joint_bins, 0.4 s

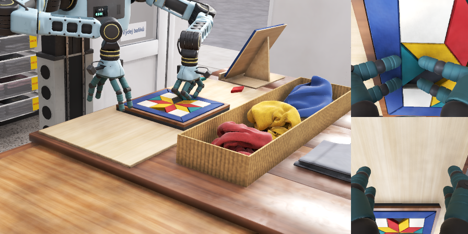R joints 69 72 -79 122 -100 86 48, 396 -277 101, 0 0 -100, -100 -2 0, 112, tips 19 -66 131, 19 66 131, -19 66 131, -19 -66 131. L joints 66 33 -86 101 -112 85 -21, 432 96 27, 0 2 -100, 2 -100 -2, 21, tips 19 19 109, 19 -18 110, -19 -19 109, -19 19 108. Torso joints 675. Base. Camera 1428 -1368 594, -55 77 -34, 80 60 5

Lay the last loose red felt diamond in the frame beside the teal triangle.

128 128 128 128 128 128 128 255 128 128 128 128 128 128 128 128 128 128 128 128 128 128 128 128 128 128 128 74 128 130 129 128 127 128 128 127 128 128 129 128 128 128 128 128
